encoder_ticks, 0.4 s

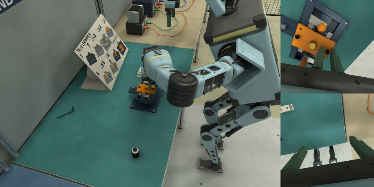R joints 139 36 -81 112 -65 103 -101, 409 -139 256, 0 0 -100, 0 -100 0, 110. L joints 146 60 -119 125 100 -79 167, 412 276 90, -1 0 -100, -96 -28 1, 17. Torso joints 401. Base. Camera 176 1073 880, 26 -66 -70, -95 -30 -7
3630,2462,1124,3317,1308,3220,904,110,3713,2726,690,3470,3187,1149,3944,17,401,0,0,2048

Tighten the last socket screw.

3630,2462,1124,3317,1308,3220,904,110,3715,2726,691,3474,3183,1150,3949,0,401,0,0,2048
